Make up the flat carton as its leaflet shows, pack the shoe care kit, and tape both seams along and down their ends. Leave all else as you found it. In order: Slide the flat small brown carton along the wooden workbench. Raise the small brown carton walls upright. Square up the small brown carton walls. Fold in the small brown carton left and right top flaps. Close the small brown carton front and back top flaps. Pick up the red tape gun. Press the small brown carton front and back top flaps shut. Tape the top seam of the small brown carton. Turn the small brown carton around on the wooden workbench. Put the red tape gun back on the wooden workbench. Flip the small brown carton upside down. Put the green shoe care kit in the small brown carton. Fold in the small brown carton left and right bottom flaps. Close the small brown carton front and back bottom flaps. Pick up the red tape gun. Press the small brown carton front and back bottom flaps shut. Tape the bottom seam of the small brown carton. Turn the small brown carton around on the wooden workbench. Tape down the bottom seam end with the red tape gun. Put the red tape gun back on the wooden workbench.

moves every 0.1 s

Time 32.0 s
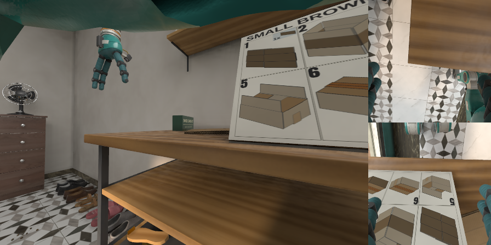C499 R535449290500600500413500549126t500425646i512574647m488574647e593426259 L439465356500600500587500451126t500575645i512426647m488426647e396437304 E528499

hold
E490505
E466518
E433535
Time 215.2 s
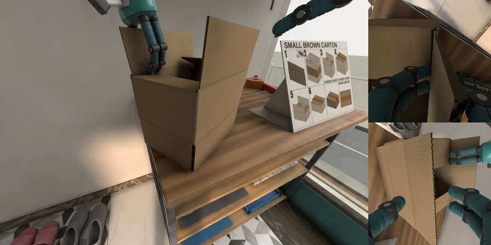C532 R528488306446571546446429546056t500459646i512532647m488533647e628457252 L481513333517598504423510564000t500510644i512496645m488496646e431426275 E497532

Rt500505500i500495500m500495500
Rt500505500i500495500m500495500
Rt500505500i500495500m500495500
Rt500505500i500495500m500495500
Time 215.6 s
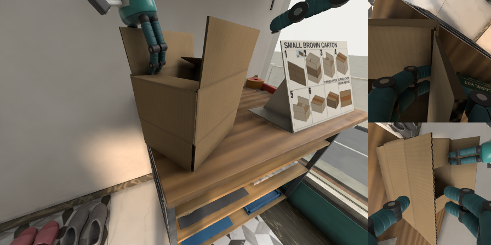C532 R528488306446571546446429546044t500465646i512526647m488527647e628457252 L481513333517598504423510564000t500510644i512496645m488496646e431426275 E497532

Rt500506500i500495500m500495500 Li500512495m500524485
R500503500t500506500i500495500m500495500
R499507500t500506500i500495500m500495500
R499509500t500506500i500495500m500495500
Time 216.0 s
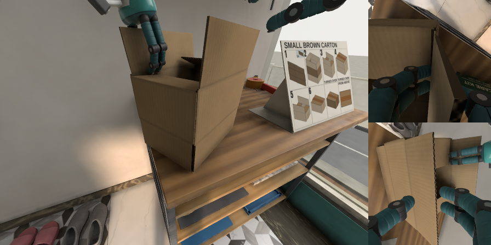C532 R528489306446571546446429546032t500472646i512520647m488521647e628458252 L481513333517598504423510564000t500510644i512496645m488496646e431426275 E497532

R499510501t500506500i500495500m500495500
R500511501t500506500i500495500m500495500
R500511500t500506500i500495500m500495500
R500511500t500506500i500495500m500495500
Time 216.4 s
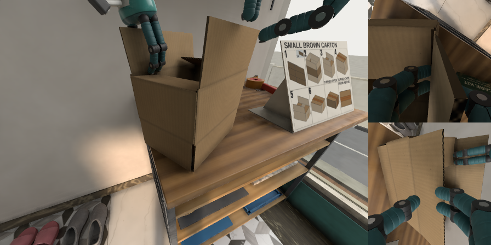C532 R528494306446571546446430546019t500479646i512515647m488516647e628460252 L481513333517599504423510564000t500510644i512496645m488496646e431426275 E497532

R500510500t500506500i500495500m500495500
R500507500t500506500i500495500m500495500
Rt500506500i500495500m500495500
Rt500506500i500495500m500494500
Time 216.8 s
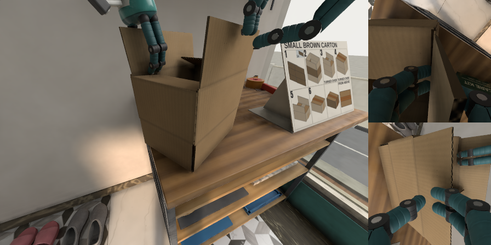C532 R528497306446571546446429546006t500487646i512509647m488510647e628461252 L481513333517599504423510564000t500510644i512496645m488496646e431426275 E497532

Rt500506500i500495500m500494500
R500500501t500506500
R497502503t500506497i500496498m500496498
R493504507t500513493i500490495m500489495
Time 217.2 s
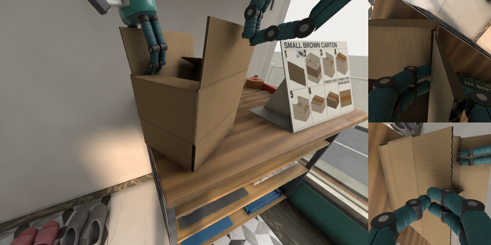C532 R527497307446571546446430546000t500494646i512504647m488504647e628462253 L481513333517598504423510564000t500510644i512496645m488496646e431426275 E497532

R490503509t500519489i500485492m500485492
R488500509t500525484i500480489m500480489
R490498509
R492498508t500522486
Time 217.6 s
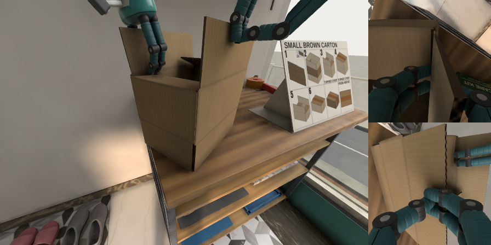C532 R523497311446571546446430546000t500498643i512500645m488501645e624464258 L481513333517599504423510564000t500511644i512496645m488496646e431426275 E497532

R492498506 Lt500479488i500509496m500522486
R493498505 Lt500477486i500511495m500523485
R493500505t500520487i500484491m500483491 Lt500476486
R493501506
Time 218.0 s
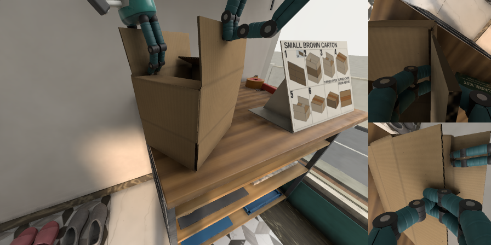C532 R520497313446571546446430546000t500498643i512499644m488501645e621465262 L481513333517599504423510563000t500511644i512495645m488497645e431426275 E497532

R493501506m500484491
R493501506t500518489i500487493m500485492
R492502506500500499500e492499509
R491502506499500497500
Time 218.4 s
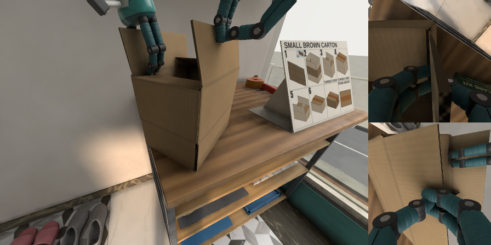C532 R518497315447571546446430546000t500498643i512498643m488500645e619466265 L480513334516599504423510563000t500511644i512495646m488498645e431426275 E497532

R493503505498500498500t500521486i500486492m500483490
R494503503t500518489i500489494m500486492 Lm500520487
Rt500514492i500492496m500489494
Rt500510495i500495498m500492496
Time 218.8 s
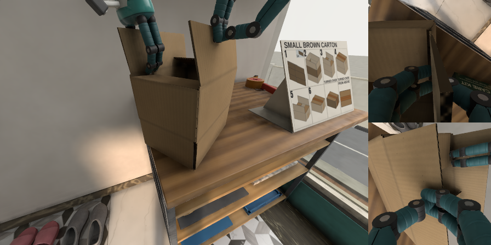C532 R517497316448573544444432548000t500498643i512497643m488500645e617465267 L480513334516599505423509563000t500512644i512496645m488499644e431426275 E497532

Rt500506497i500498500m500496498
R499502498501500501500t500503499i500501501m500499499
R505500494502500503500t500503499i500503502m500501500
R509499491502500503500t500504499i500502501m500499500
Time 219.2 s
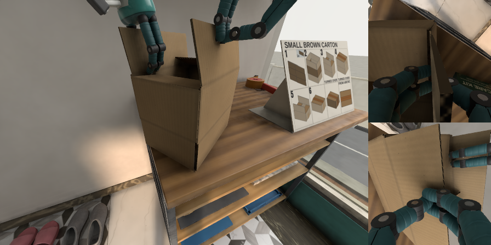C532 R519497314447571545446430547000t500496644i512499645m488502646e619465265 L481513334516599504423510563000t500512644i512496645m488498644e431426275 E497532

R511499489t500505498m500497499
R513501488i500499499
R514502487t500504498i500499499 Lm500520488
R511494490t500504498i500498499m500496498 Lt500481490i500506497m500516491
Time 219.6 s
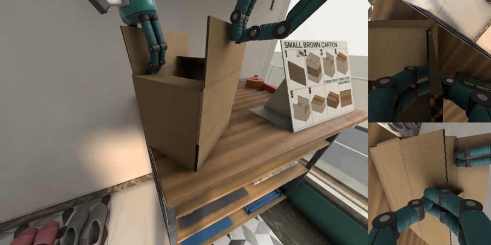C532 R524497309446571546446429546000t500497644i512501645m488502646e625463258 L481513333517599504423510563000t500511644i512495646m488498645e431426275 E497532

R505482496t500505497i500497498m500495497 Lt500483491i500506498m500515491
R502475500t500506497i500496498m500494497
R501474501t500508496i500494497m500493496 Lm500516491
R500482500t500509495i500493497m500491496
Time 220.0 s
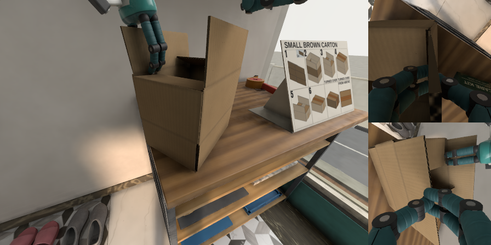C532 R525487309446571546446429546000t500497643i512500645m488502645e625459256 L481513333517599504423510563000t500511644i512495646m488497645e431426275 E497532

R500492500t500510495
Rt500511494i500492496m500490495
Rt500510495m500491496
Ri500493496
R500500504497502497500t500499501i500503502m500501501
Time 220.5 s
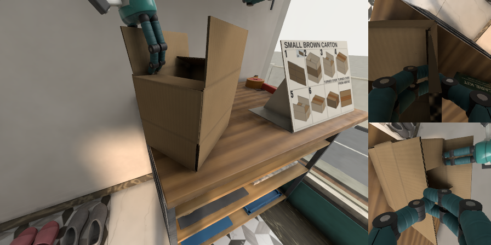C532 R525486309447571546446430547000t500498643i512500645m488502646e625458256 L481513333517599504423510563000t500511644i512495646m488497645e431426275 E497532

R499499509491505493500t500465509i500535508m500532507
R497498511488506492500t500438505i500561505m500555505
R497498511488506491500t500440501i500557501m500563499
R498499511488506491500t500461494i500541494m500545494
